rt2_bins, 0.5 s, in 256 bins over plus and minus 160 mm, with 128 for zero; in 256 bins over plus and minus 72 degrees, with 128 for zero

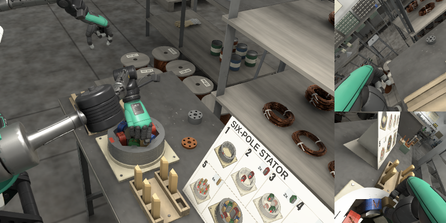R 522 -60 907, -1 -5 -100, -2 -100 5, 3, tips 16 36 124, 16 62 125, 6 45 63, -10 43 56, -22 42 51. L 527 335 1066, 0 0 -100, -100 -1 0, 33, tips 15 -14 124, 15 -79 126, 7 -44 74, -10 -40 66, -22 -40 59. Camera 132 -879 1742, 39 68 -62, 88 -47 4

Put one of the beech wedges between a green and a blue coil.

0 128 127 143 129 128 129 231 127 116 130 127 139 130 128 128 129 128 128 128 128 128 128 128 128 128 128 128 128 168 128 128 128 128 128 128 128 128 128 128 128 128 128 128 128
